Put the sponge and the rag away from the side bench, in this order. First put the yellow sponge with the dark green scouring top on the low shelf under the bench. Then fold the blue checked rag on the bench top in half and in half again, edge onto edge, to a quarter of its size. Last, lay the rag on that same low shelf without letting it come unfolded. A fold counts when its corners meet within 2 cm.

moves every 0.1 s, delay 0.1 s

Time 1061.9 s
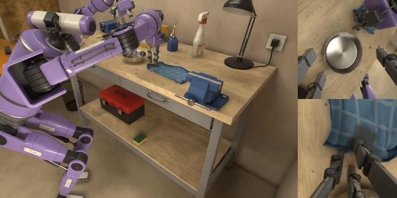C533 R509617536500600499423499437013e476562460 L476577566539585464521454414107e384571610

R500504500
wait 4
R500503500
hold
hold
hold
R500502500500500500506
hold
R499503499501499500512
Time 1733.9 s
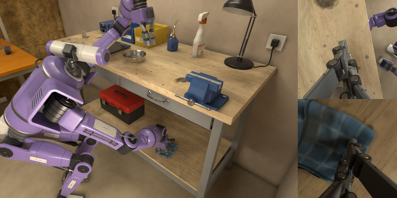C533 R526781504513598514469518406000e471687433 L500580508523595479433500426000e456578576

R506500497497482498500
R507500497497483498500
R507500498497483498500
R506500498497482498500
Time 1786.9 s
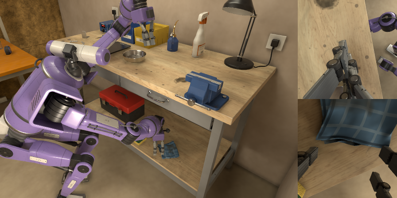C533 R514775508500600496513496401106e474681446 L500580508523595479433500426000e456578576

R486488499509513498500
R486491499510515498483
R487493500510515497500
R488493500509515497478
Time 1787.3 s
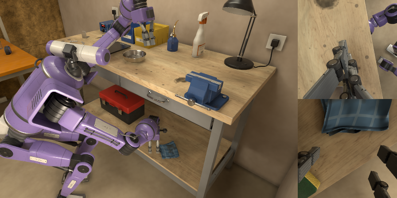C533 R509769508505599509492509401097e474684430 L500580508523595479433500426000e456578576

R487493500509515498500
R487493500510515497492
R487493499510515497500
R488493500510515497491
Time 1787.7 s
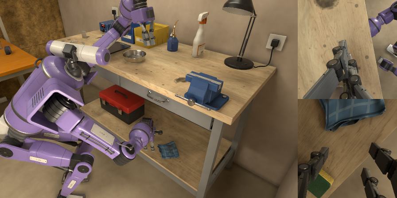C533 R503766508513597521471524408071e469689418 L500580508523595479433500426000e456578576

R488493500509515497500
R487493500509515497491
R487493499510515497500e480513483
R488493499510515497495
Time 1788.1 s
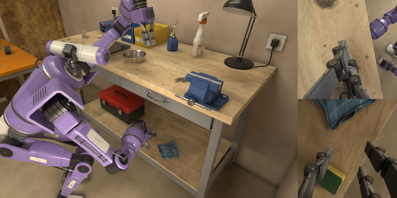C533 R498762508524592531452539421055e461695409 L500580508523595479433500426000e456578576

R490494500507512497500
R492496500505509498500
R496498500503505499500
hold
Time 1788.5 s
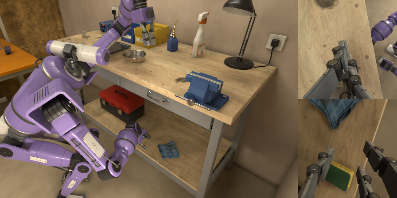C533 R493760508532588536441548435051e453700404 L500580508523595479433500426000e456578576

hold
hold
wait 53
R504502500498497500503
R508504500495493500509
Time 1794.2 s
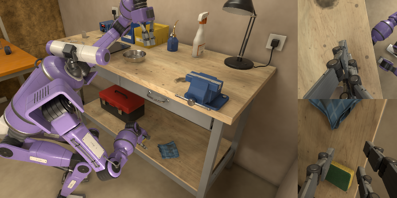C533 R494760508533588536441548435051e452701404 L500580508523595479433500426000e456578576

R512506501493489501500
R514507501492486501515
R516507501491485501500
R516508500490486501506
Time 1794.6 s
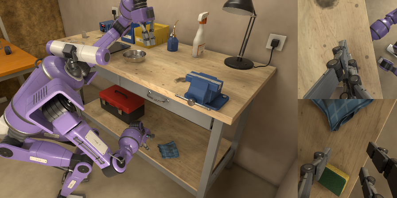C533 R498762508527591532452541422066e459696408 L500580508523595479433500426000e456578576

R516507500490486502500e522483517
R514508500491485502506e520483518
R514507500491486502500
R513508500491486502505
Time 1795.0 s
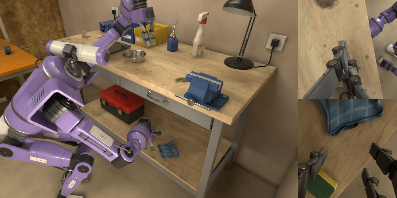C533 R505766508519596523471528408077e468689415 L500580508523595479433500426000e456577576

R512508499491485503500
R510508499491485504504
R509508499492486504500
R508508499492486504505
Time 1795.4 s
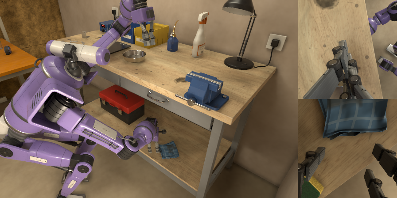C533 R511770508510599513492513401086e473684425 L500580508523595479433500426000e456577576

R508509499491486504500
R508508499492487504500
R507506499494489504500
R505504499495492503500
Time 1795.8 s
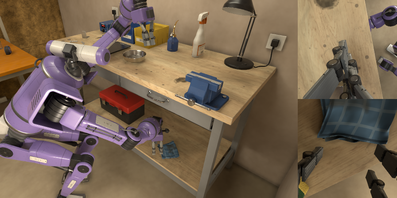C533 R514774507502600502512501401091e475681438 L500580508523595479433500426000e456577576

R502502500497495501500
R501501500499498500503
hold
hold
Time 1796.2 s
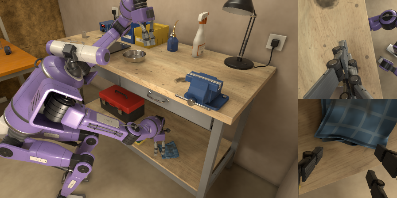C533 R516775507499600497521497402091e475680444 L500580508523595479433500426000e456577576

hold
hold
hold
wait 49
R500502500500501500500
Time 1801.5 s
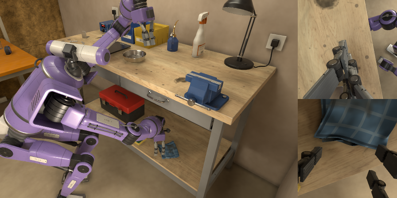C533 R516775507499600497521497402094e475680444 L500580508523595479433500426000e456577576

R501505500499502500500
R502508501499503500500
R503509501499504499500
R502508500
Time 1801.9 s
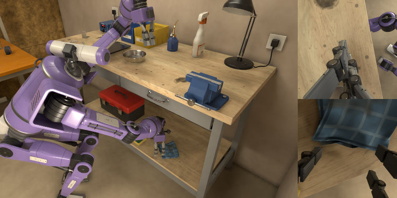C533 R516778507499600496517496402094e474680446 L500580508523595479433500426000e456577576

R500507500500501500500
R500506500
R500505500
R500504500500500500497
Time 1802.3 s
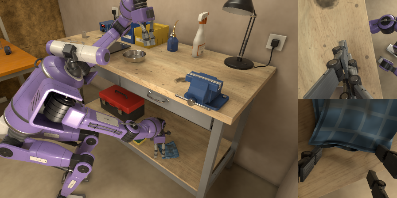C533 R516781507499600496515496401094e472681449 L500580508523595479433500426000e456577576

R500503500
R500503500
R500504500
hold
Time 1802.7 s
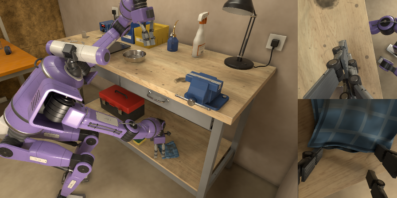C533 R517782507499600495515496401091e472681451 L500580508523595479433500426000e456577576

hold
hold
hold
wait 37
R500503499501500500500
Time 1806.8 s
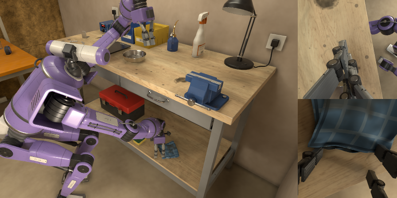C533 R516782507499600496515496401092e472681451 L500580508523595479433500426000e456577576

hold
hold
hold
hold
hold
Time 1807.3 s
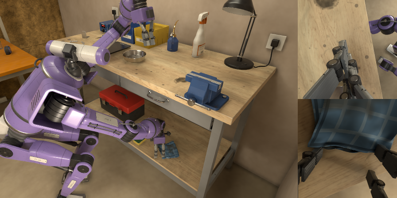C533 R517782507500600496515496401091e472681450 L500580508523595479433500426000e456577576

hold
R500503500501500501504
R499504501
R499504501
R499504501500500501508
R499504501
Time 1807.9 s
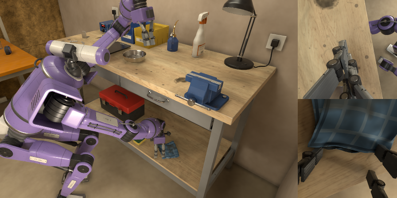C533 R517782507499600496515496401092e472681450 L499580508523595479433500426000e456577576

R500503501
R499502501501500500497
hold
hold
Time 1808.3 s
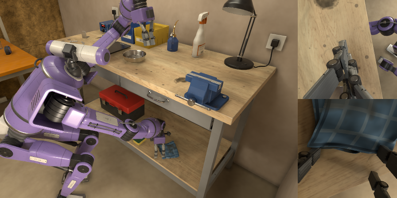C533 R516783508499600497515497401100e471681451 L500580508523595479433500426000e456577576

R499502500500500501496
R499502500500500501509
hold
hold
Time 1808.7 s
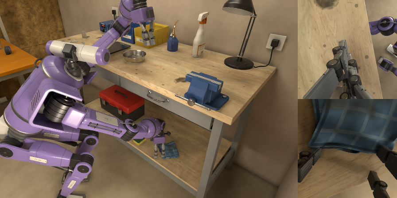C533 R517782508499600496515496401098e471681452 L500580508523595479433500426000e456577576

hold
hold
hold
hold
